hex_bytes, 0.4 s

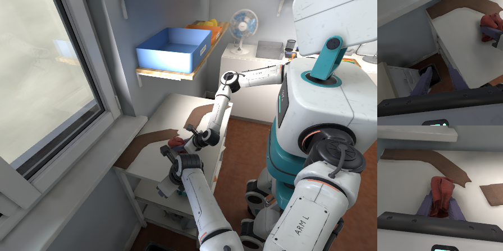R -75 746 676, -61 67 42, 56 -1 83, 37. L -98 645 374, -33 90 27, 63 0 78, 50. Base. Camera 1545, -2 66 75, 100 2 0

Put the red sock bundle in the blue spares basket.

9408116D381882E81BAD68008008008008008009BA800800800
